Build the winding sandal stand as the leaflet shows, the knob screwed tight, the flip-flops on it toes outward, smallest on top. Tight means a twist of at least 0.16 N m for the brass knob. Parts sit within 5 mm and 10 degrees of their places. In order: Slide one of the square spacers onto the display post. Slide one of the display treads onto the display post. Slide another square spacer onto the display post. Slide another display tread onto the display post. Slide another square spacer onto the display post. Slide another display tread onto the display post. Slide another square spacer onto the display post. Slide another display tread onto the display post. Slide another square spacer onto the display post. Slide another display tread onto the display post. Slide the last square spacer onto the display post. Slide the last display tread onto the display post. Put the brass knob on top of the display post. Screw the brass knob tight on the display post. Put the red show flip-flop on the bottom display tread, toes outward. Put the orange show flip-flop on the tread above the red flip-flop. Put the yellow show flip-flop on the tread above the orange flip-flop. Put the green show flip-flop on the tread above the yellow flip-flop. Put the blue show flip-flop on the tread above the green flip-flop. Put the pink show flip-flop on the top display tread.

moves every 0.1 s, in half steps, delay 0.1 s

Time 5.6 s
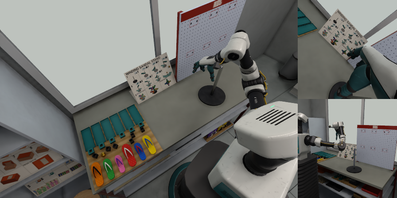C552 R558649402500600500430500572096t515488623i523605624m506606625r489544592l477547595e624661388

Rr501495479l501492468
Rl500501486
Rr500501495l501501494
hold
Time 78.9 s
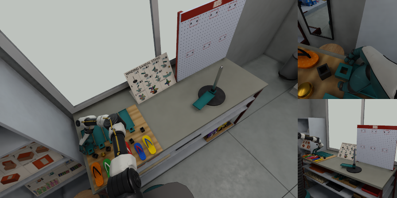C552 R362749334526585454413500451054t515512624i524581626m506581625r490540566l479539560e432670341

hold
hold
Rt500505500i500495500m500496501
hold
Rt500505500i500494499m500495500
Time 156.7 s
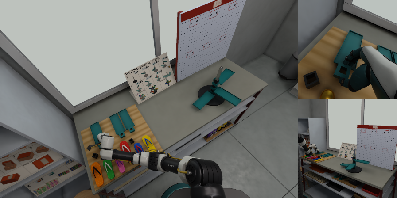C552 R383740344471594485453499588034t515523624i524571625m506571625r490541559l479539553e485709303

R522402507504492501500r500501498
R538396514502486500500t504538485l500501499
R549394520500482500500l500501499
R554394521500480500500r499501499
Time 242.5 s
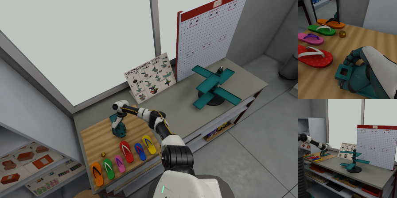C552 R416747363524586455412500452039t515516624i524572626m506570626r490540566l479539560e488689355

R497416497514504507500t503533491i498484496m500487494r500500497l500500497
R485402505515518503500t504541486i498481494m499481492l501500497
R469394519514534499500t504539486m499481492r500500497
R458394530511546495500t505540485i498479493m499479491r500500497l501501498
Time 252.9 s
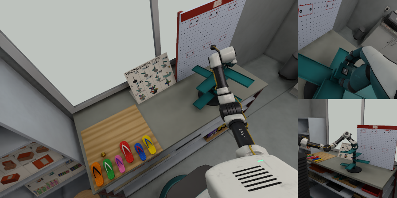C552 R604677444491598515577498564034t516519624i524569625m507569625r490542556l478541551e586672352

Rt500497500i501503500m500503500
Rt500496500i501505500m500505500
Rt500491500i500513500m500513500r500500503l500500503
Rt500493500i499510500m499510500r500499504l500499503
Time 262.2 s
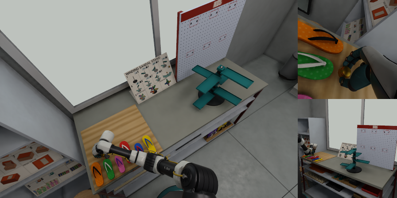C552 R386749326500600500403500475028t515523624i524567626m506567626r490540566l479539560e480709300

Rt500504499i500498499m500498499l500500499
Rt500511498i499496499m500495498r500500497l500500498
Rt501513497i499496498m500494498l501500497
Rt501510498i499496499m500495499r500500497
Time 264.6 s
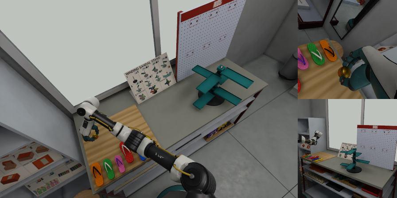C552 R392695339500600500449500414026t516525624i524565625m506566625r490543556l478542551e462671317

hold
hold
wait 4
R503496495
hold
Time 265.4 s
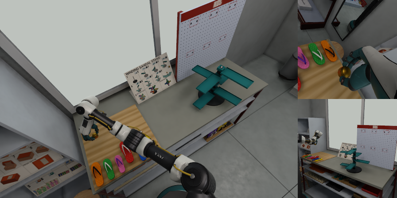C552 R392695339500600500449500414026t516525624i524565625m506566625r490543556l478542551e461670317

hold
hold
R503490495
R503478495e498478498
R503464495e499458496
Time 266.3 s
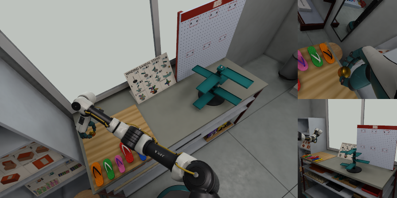C552 R392684339500600500449500414026t516525624i524565625m506566625r490543556l478542551e461661316

R502458498e502446498
R502458498e500448498
R503460495e500452498
R503462495e502452498
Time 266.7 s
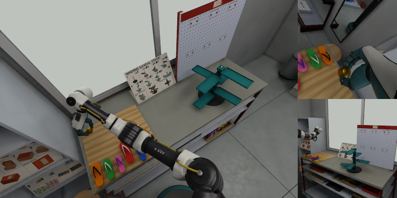C552 R392675339500600500449500414026t516525624i524565625m506566625r490543556l478542551e461650316

R503456497t502517495i498491497e500446498
R503454497e500446500
R503454497e500448500
R503462495e500452500
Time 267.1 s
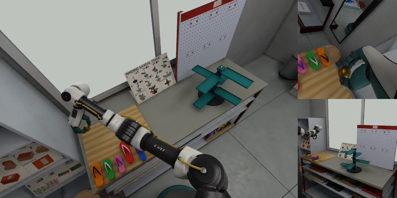C552 R392667339500600500449500414026t516525624i524565625m506566625r490543556l478542551e461640315

R503470495e500460500
R503482497
R503494497
hold
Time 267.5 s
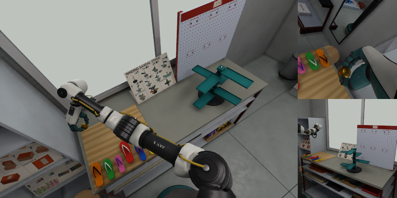C552 R392663339500600500449500414026t516525624i524565625m506566625r490543556l478542551e462632315

hold
hold
hold
B500498497
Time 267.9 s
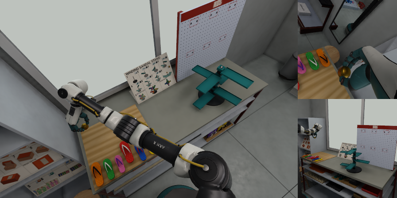C552 R392663339500600500449500414026t516525624i524565625m506566625r490543556l478542551e462633315

B500495489
B500491480
B499486470
B498482462
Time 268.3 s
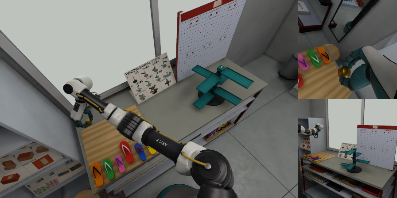C552 R399662349500600500444500417026t516525624i524565625m506566625r490543556l478542551e468633322

B498478454
B498475446
B498472439
B498469434
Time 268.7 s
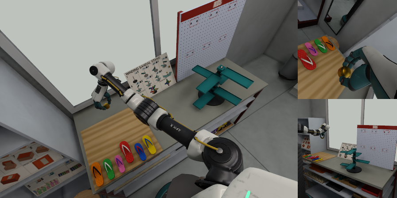C552 R424663378500600500432500427026t516525624i524565625m506566625r490543556l478542551e488633340

B497467428
B496465424
B496464423
B496462420
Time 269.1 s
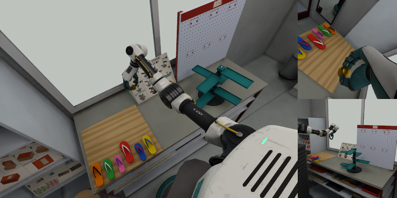C552 R460663407500600500419500442026t516525624i524565625m506566625r490543556l478542551e511633355

B496463420
B496463420
B496463421
B497465424
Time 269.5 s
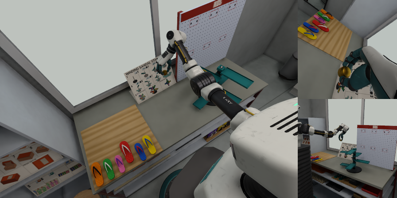C552 R519662435500600500406500466026t516525624i524565625m506566625r490543556l478542551e558633372

B497467429
B497468432
B497472439
B498475445
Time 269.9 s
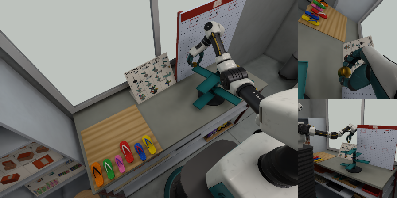C552 R567663444500600500401500486026t516525624i524565625m506566625r490543556l478542551e592633374

B498478453
B499482460
B499486469
B500490478
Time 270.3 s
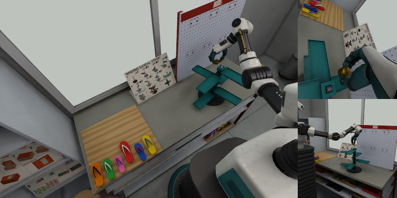C552 R594662445500600500400500498026t516525624i524565625m506566625r490543556l478542551e609633373

Rt500517496m500492498 B500494487
hold
hold
R500496492506500499500 B500500500
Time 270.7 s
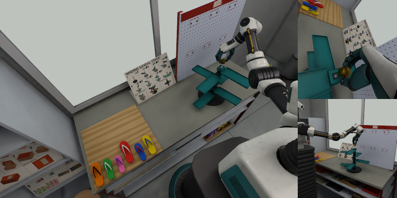C552 R602662445500600500400500501026t516525624i524565625m507566626r490543556l478542551e616633372

R504500491512500499500
R508520490512500499500
R506532492
R501524496504500499500
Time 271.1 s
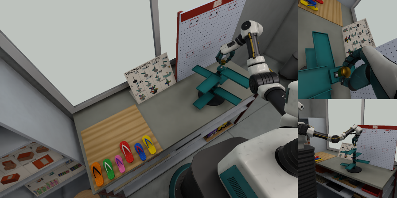C552 R603666444501600507400500501026t516525624i524565625m507566626r490543556l478542551e619640369

hold
R495496495
hold
hold
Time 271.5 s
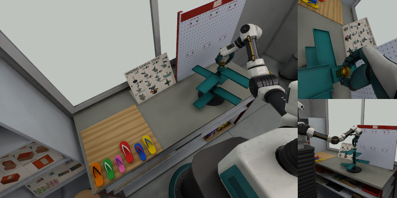C552 R602668444501600508400501501026t516525624i524565625m507566626r490543556l478542551e619643368

hold
hold
hold
R500494498
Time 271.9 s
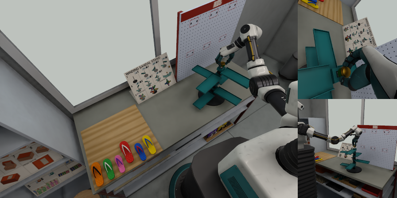C552 R603668444501600508400501501026t516525624i524565625m507566626r490543556l478542551e619643368

hold
hold
R499496494
hold
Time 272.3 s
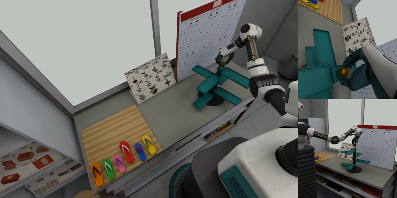C552 R603668444501600508400501501026t516525624i524565625m507566626r490543556l478542551e619642368

R499498496498500500500
R499498496
R497500495496500501500
R499504494
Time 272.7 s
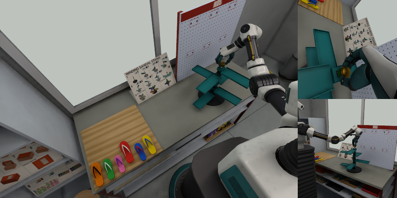C552 R603669444500600506400500501026t516525624i524565625m507566626r490543556l478542551e619642369

R499504496
R499504496
R499504494
R499506494
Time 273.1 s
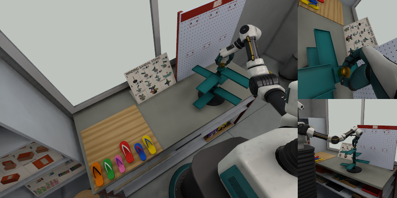C552 R603670444500600505400500501026t516525624i524565625m507566626r490543556l478542551e619642369

hold
R499498496i499492498m499491496
hold
hold
R499498496498530500500
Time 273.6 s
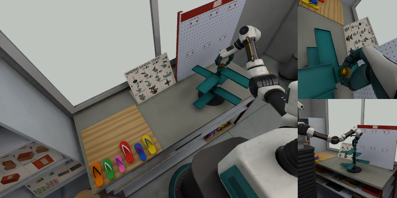C552 R603671444500600505400500501025t516525624i524565625m506566625r490543556l478542551e619642368

R499498496498562500500
R499498496500586500500
R500498498500600500500
R500498498498608500500
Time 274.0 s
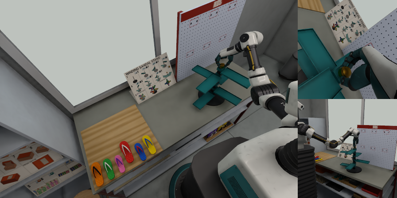C552 R603671444502600503417500555025t515526624i524565625m506567625r490543556l478542551e624657360

R500498498498612500500
R500498498500612500500
R500498498500614500500
R499498496500614500500
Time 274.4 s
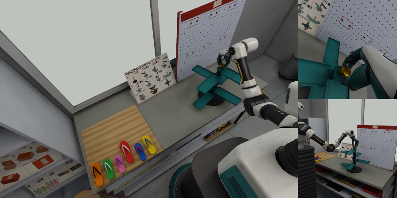C552 R602671444502600500484500599025t515526624i524565625m506567625r490543556l478542551e613667355

R501498496500612500500
R501498496500612500500
R501498494500614500500
R499498494500614500500
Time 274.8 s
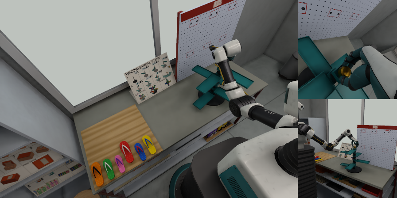C552 R603671445500600499561501579025t516526624i525566625m506567625r490543556l478542551e596663356

R499498494500614498500
R499498494500600498500
R499496494500586498500
R499496494500556500500
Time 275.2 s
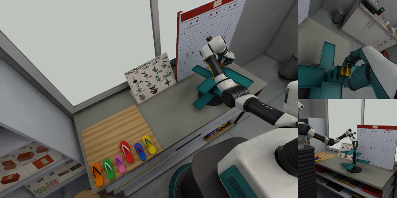C552 R603671445500600500597500525025t516526624i525566625m506567625r490543556l478542551e589652362

hold
R499496494500504500500
hold
Rt501514497i498492498m500492498
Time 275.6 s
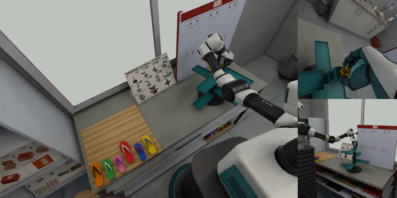C552 R603671445500600500600500508025t516526624i525566625m506567625r490543556l478542551e587645365

R497496495500498500500t500506499i499497499m500497499
R497496495500494500500t500499500i500501500m500501500
R497496495498476500500t500497500i500503500m500503500
R497496497498454500500t499495500i500504500m500504500
R499496496500428500500t499495500i499506500m500505500r500498504l501498502
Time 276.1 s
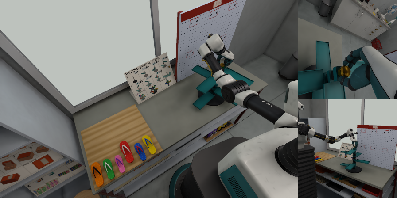C552 R603671445500600500599500515029t517525624i525568626m506569626r490543556l478542551e587647364

R500496498500408500500t499497500r500499503l501498503
R502496498500394500500i499502500m501502500r500498507l500498506
R502496498502390502500r500499504l500499505
R499496496502386502500r500500504
